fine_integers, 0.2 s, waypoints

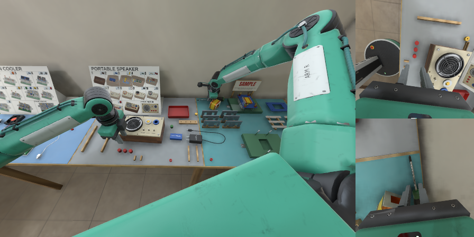R 691 -475 37, 35 -13 -93, 88 -30 37, 20. L 478 107 141, 0 1 -100, 91 -42 0, 30. Base. Head -20 49. Camera 129 -28 590, 62 -23 -75, -34 -94 0
69130,-47513,3686,22904,16270,2997,2044,47753,10695,14050,-26417,-16934,-90,2993,0,0,0,-3506,8493

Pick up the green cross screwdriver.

69339,-47624,3142,22812,16507,3002,2044,47789,10701,14141,-26420,-16902,-92,2993,6,49,0,-3522,8493
